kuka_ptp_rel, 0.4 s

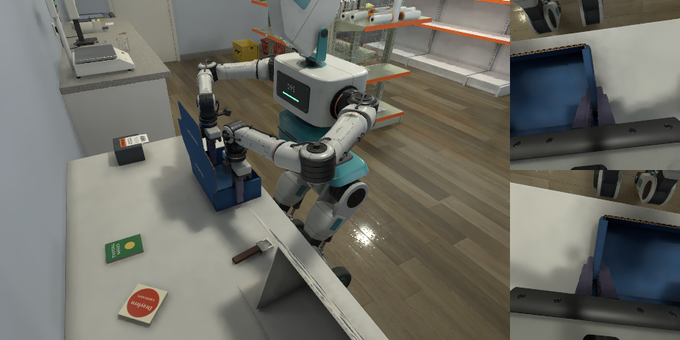R joints 83 42 -90 113 -97 88 -108, 410 -160 811, 1 -1 -100, 2 100 -1, 9. L joints 87 31 -94 107 86 -85 76, 416 100 810, 1 1 -100, 1 100 1, 9. Torso joints 284. Base. Camera 748 871 1522, -38 -72 -58, -88 47 -1

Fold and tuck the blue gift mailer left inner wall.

R: PTP_REL {A1 -0.04, A2 0.13, A3 0.05, A4 0.00, A5 0.05, A6 -0.12, A7 -0.21}
R: GRIP(37.8)
L: PTP_REL {A1 -0.06, A2 0.12, A3 0.08, A4 -0.10, A5 0.04, A6 0.14, A7 -0.28}
L: GRIP(38.5)
